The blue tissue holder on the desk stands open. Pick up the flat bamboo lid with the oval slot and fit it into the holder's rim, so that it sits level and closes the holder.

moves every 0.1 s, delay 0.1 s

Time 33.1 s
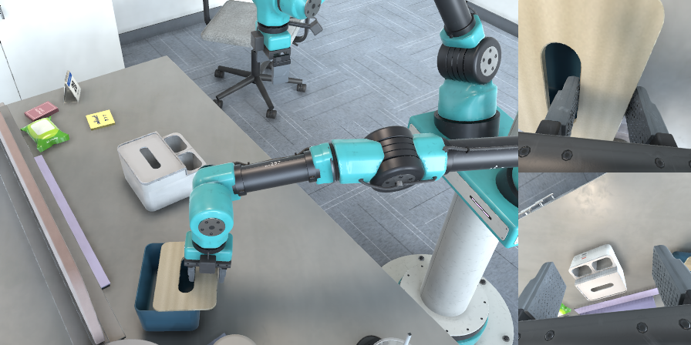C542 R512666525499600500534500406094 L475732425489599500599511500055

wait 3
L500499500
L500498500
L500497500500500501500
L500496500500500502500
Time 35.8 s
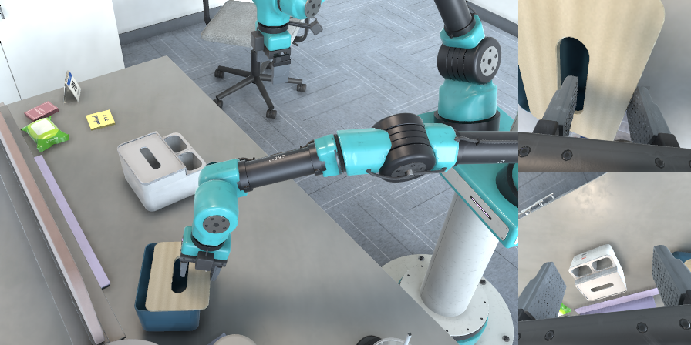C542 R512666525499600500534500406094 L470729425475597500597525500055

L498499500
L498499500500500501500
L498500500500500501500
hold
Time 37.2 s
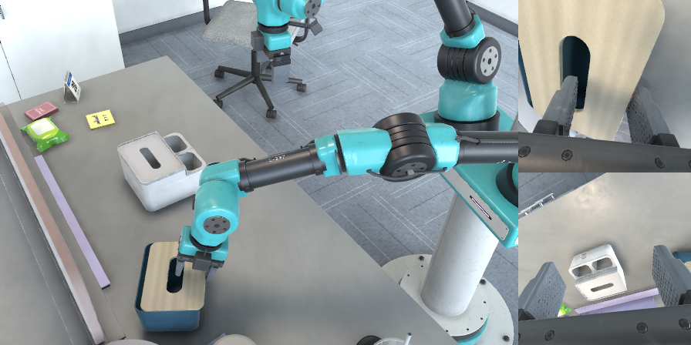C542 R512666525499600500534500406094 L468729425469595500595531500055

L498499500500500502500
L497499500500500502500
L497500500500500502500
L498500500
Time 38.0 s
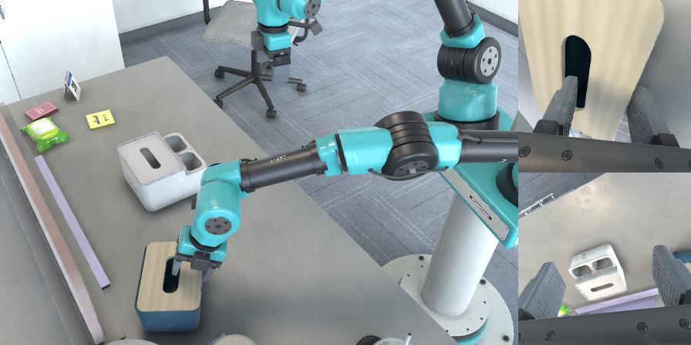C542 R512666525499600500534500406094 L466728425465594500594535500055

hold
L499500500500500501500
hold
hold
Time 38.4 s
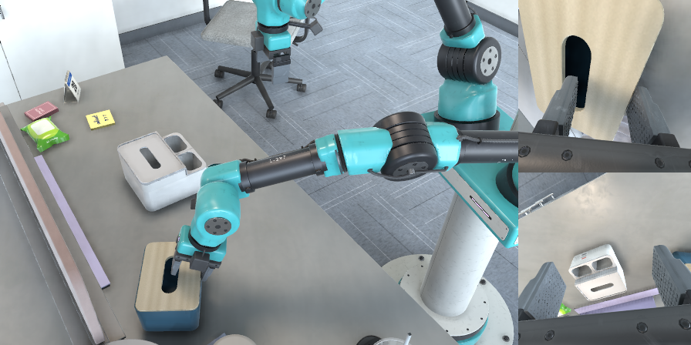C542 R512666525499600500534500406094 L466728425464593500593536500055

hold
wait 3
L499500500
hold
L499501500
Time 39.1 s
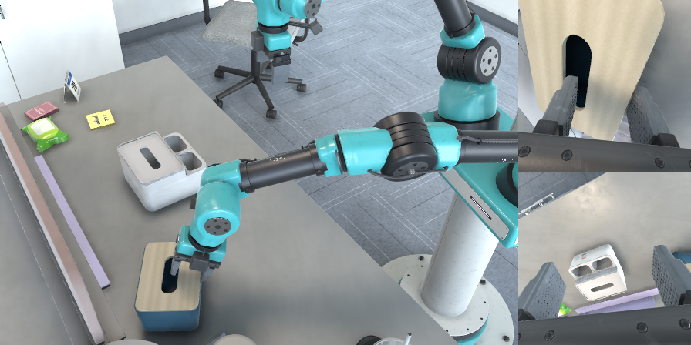C542 R512666525499600500534500406094 L465728425464593500593536500055

hold
L499501500
hold
hold
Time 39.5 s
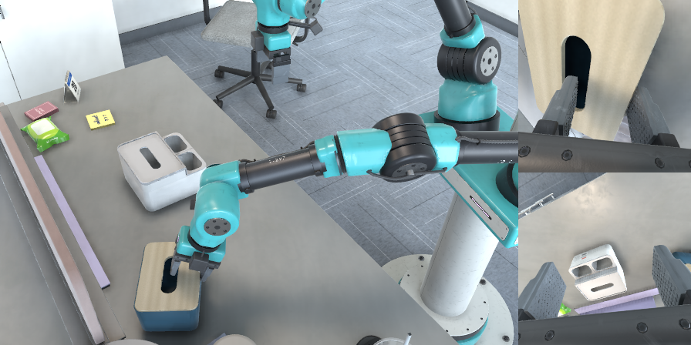C542 R512666525499600500534500406094 L465729425464593500593536500055

hold
hold
L499500500
hold
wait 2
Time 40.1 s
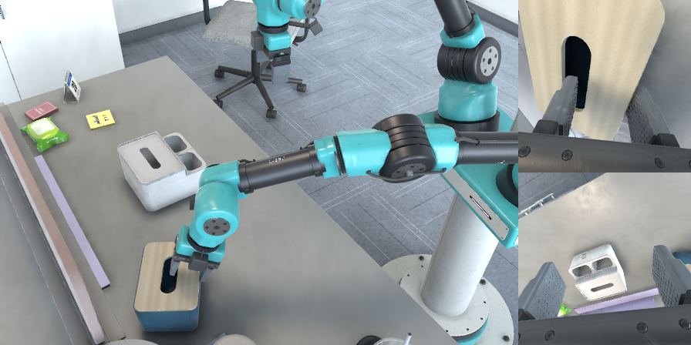C542 R512666525499600500534500406094 L465729425464593500593536500055

L501500500
L502499500500500501500
L502497500500500502500
L502496500500500502500
L501496501500500502500
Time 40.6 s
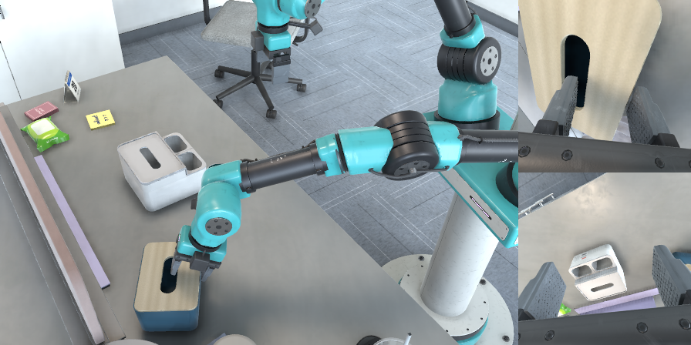C542 R512666525499600500534500406094 L466728425462593500593538500055

L500494500500500503500
L500494500500500503493
L500494500500500504500
L499494500500500505500
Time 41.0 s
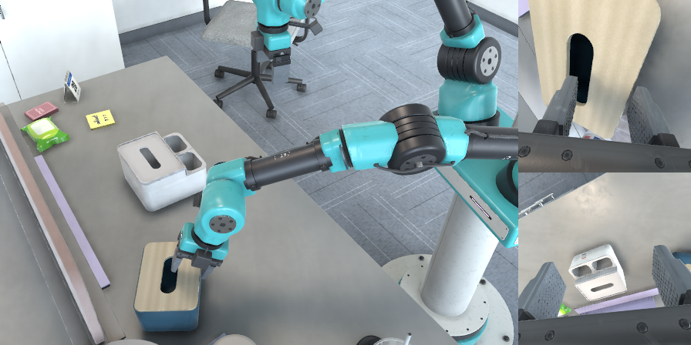C542 R512666525499600500534500406094 L466726425458591500591542500049

L498496500500500505493
L496497499500500506500
L494497499500500507494
L494498500500500507500
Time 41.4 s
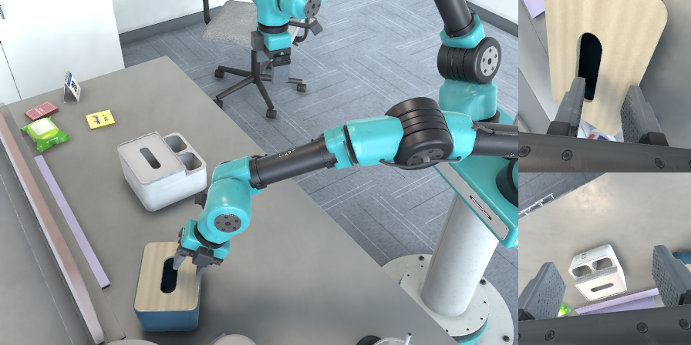C542 R512666525499600500534500406094 L464724425451587500587549500037

L494499500500500506500
L493499499500500506500
L493500500499500506500
L494500500499500506500
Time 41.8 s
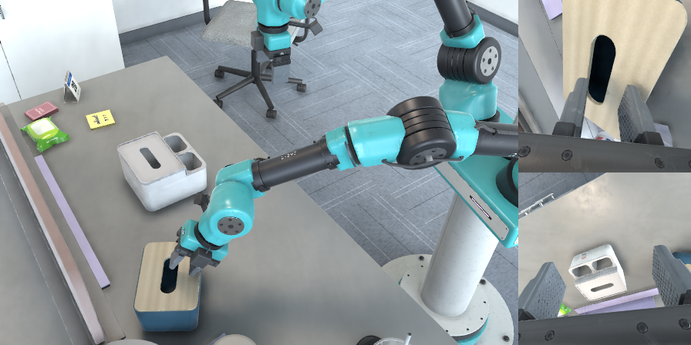C542 R512666525499600500534500406094 L461723425442581499581558500035

L494499500500500505500
L494499499500500504500
L493500500500500504500
L493500500500500504500
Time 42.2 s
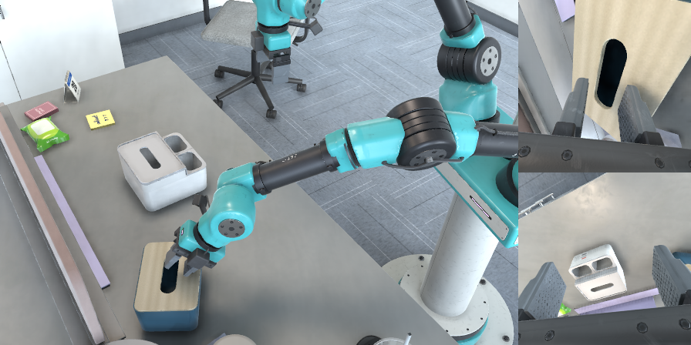C542 R512666525499600500534500406094 L458723425436577499577564500035

L494500500500500504500
L494500500500500504500
L494501500500500503500
L493501500500500503500
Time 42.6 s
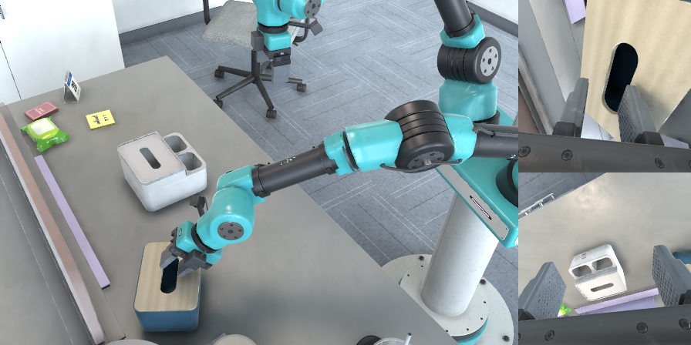C542 R512666525499600500534500406094 L456723425433574499574567500035

L494501500
L495502500500500502500
L495503500
L495504500500500501500
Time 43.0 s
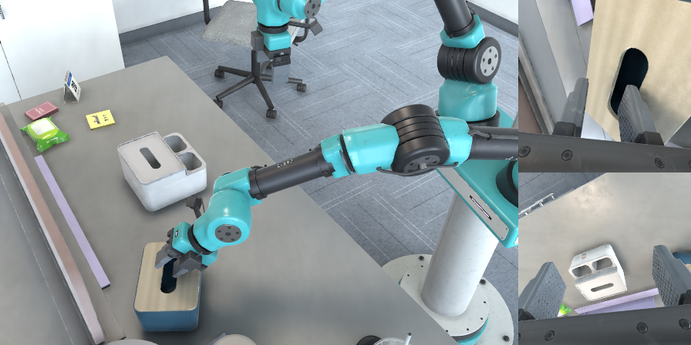C542 R512666525499600500534500406094 L454724425430572499572570500035

L495504500500500501500
L496504500
L497505500500500501500
L497505501
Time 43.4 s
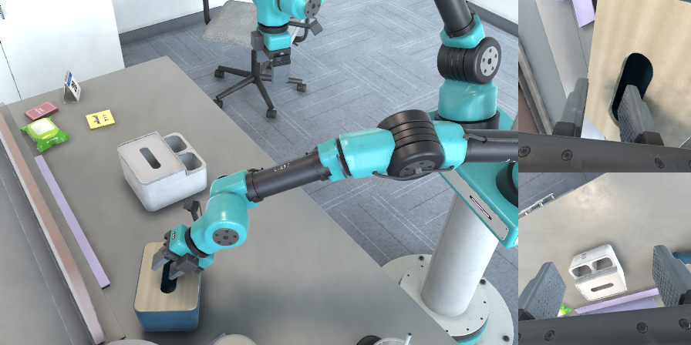C542 R512666525499600500534500406094 L451726425429571499571571500035

L496504500
L496503500
L496504500
L496505500
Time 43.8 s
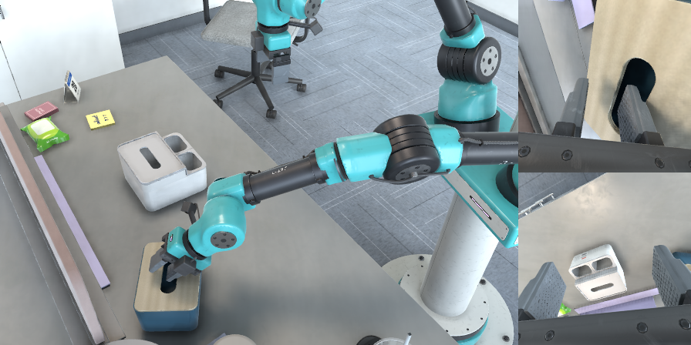C542 R512666525499600500534500406094 L450727425429571499571571500035

L496504500
L496503499
L497503500
L498502500
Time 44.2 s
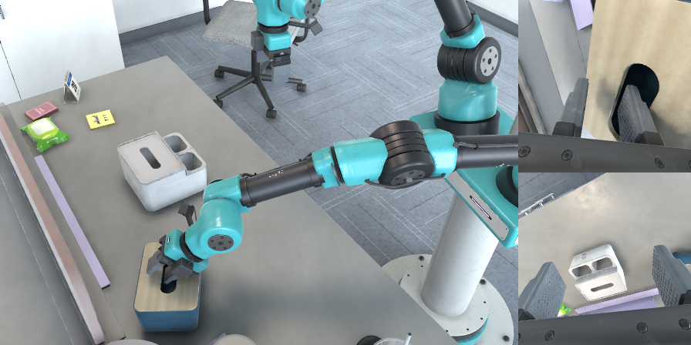C542 R512666525499600500534500406094 L448729425429571499571571500035

L498502500
hold
hold
hold
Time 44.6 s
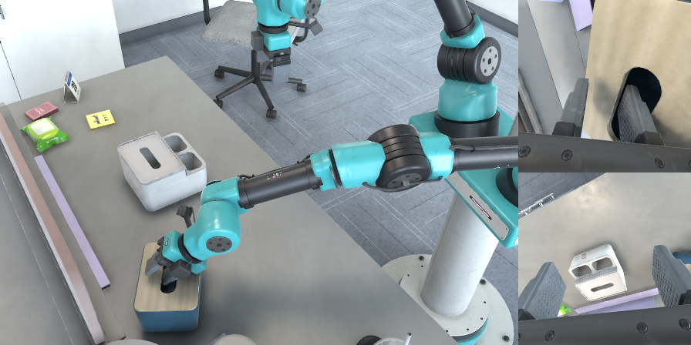C542 R512666525499600500534500406094 L448730425429571499571571500035

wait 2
L499499500
hold
L499499500
L499499500
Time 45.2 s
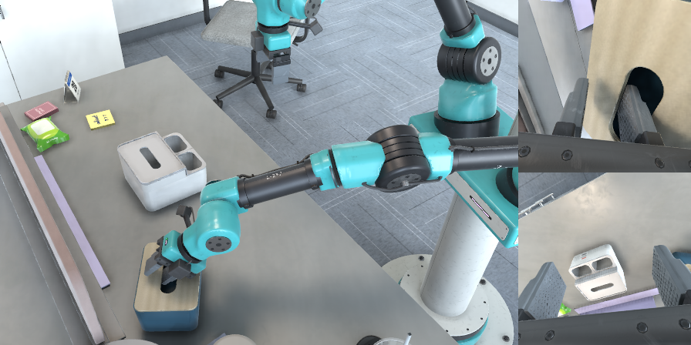C542 R512666525499600500534500406094 L447730425429571499571571500035

hold
L499499500
hold
hold
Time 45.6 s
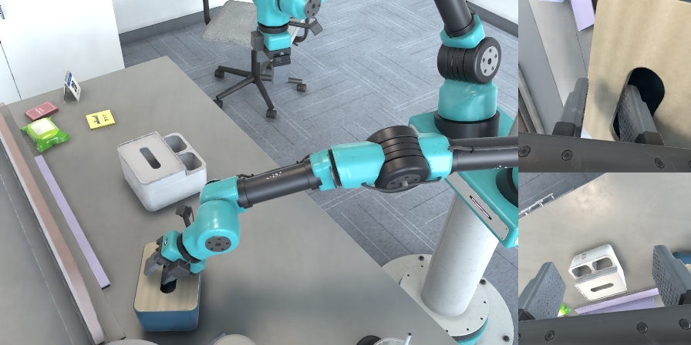C542 R512666525499600500534500406094 L447729425429571499571571500035

hold
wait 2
L501500500
L502499500
L503498500
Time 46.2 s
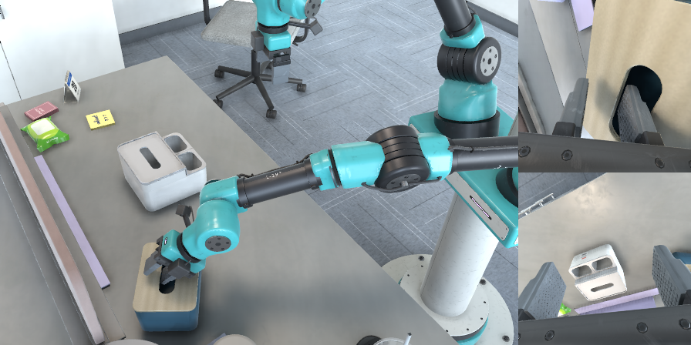C542 R512666525499600500534500406094 L448729425429571499571571500035

L504496500
L505495500
L506493500
L507492500
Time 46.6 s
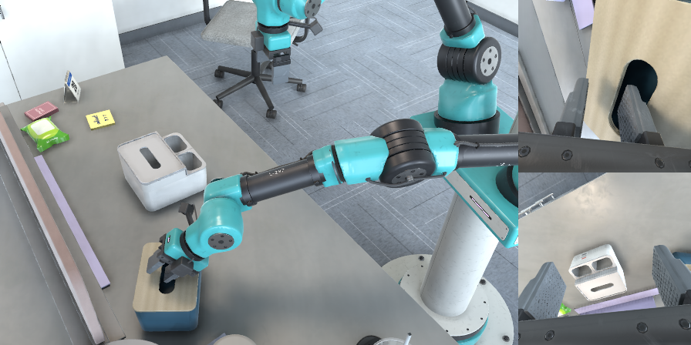C542 R512666525499600500534500406094 L450727425429571499571571500035

L508490501
L507487501
L507485500
L507485499
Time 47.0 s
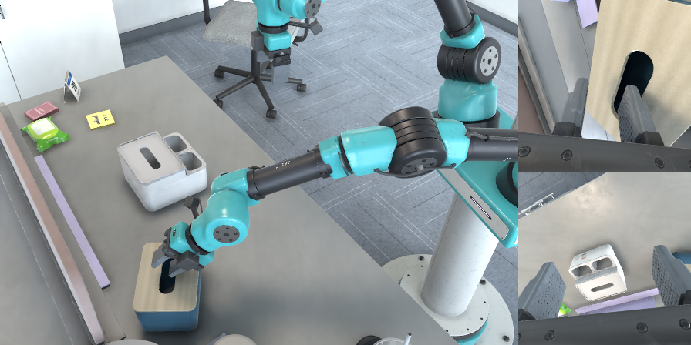C542 R512666525499600500534500406094 L453721425429570499570571500035

L506485500
L504487500
L503490500
L502494500
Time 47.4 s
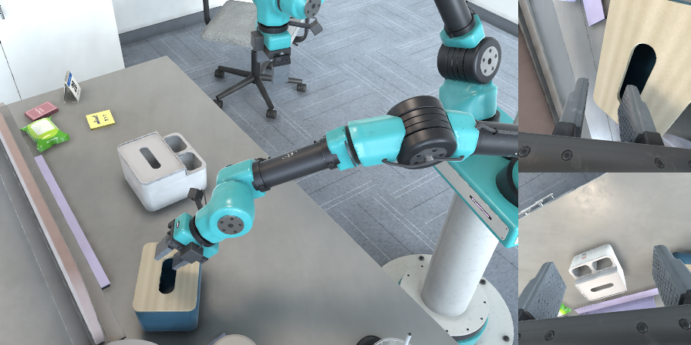C542 R512666525499600500534500406094 L455716425429571499571571500035

L501497500
hold
hold
L502499500500500499540
L505498500500500498540
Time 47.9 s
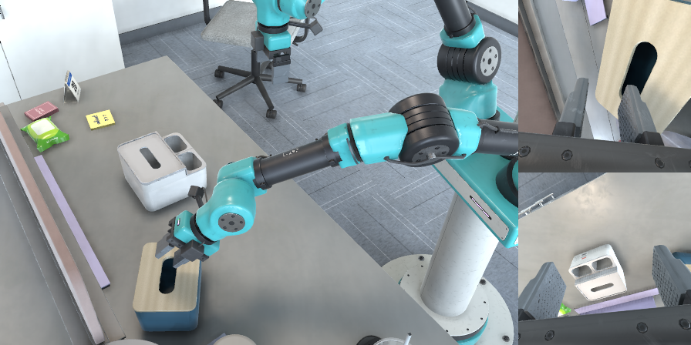C542 R512666525499600500534500406094 L455715425430571499571570500038

L509496500500500497540
L512494500500500496540
L516491501500500495539
L519491501500500494500
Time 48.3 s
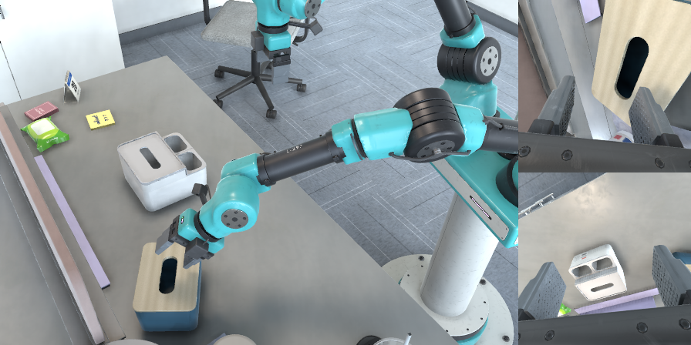C542 R512666525499600500534500406094 L461713425434575499575566500074

L522489501500500493500
L524489501500500492500
L525488501500500492500
L526488501501500492500
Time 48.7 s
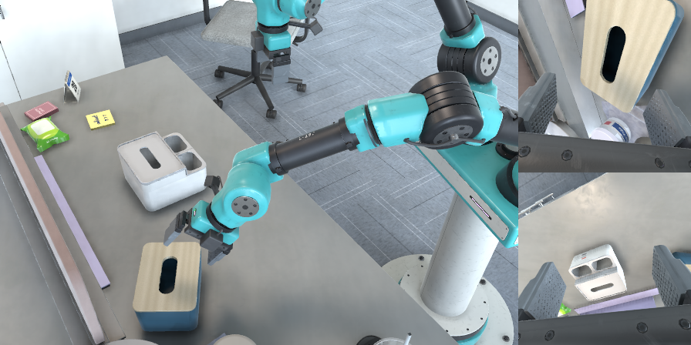C542 R512666525499600500534500406094 L470708425441581499581559499094

L527487501501500491500
L527488501500500491500
L525488501500500491500
L525489500500500492500
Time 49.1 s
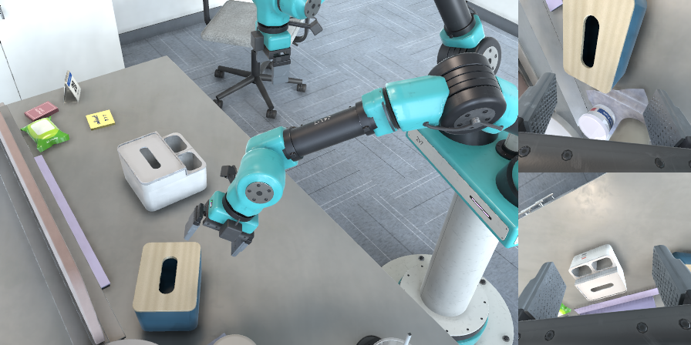C542 R512666525499600500534500406094 L481703426452588499588548500094

L523490500500500492500
L521490500500500493500
L517492501501500494500
L514493500501500495500
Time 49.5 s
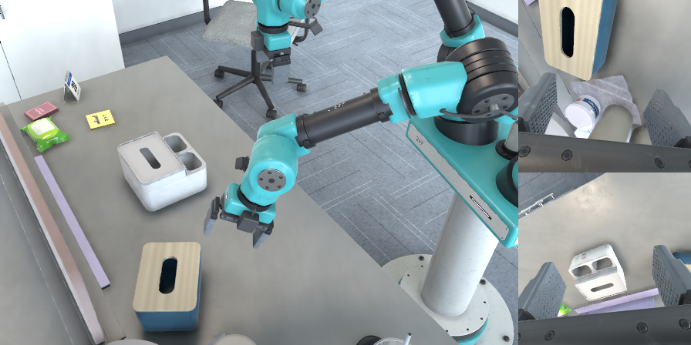C542 R512666525499600500534500406094 L492698426462593500593538500094

L510496501500500496500
L506496500
L502498500
L501500500
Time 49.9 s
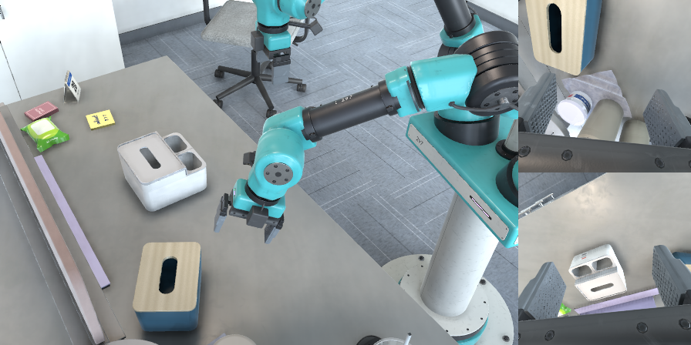C542 R512666525499600500534500406094 L495697426465594500594535500094

hold
hold
hold
hold
